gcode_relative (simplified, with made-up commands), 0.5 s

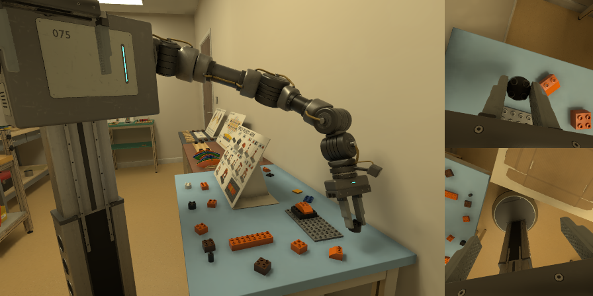R 364 -132 487, 0 0 -100, 0 -100 0, 110. L 657 413 82, 33 -19 -93, -50 -86 -1, 30. Camera 792 -251 439, -66 71 -23, 74 67 -3

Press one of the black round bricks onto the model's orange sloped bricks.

T2 G91 G1 X-26.6 Y-18.9 Z8.5 A0.1 B-0.1 C0.0 S19.6
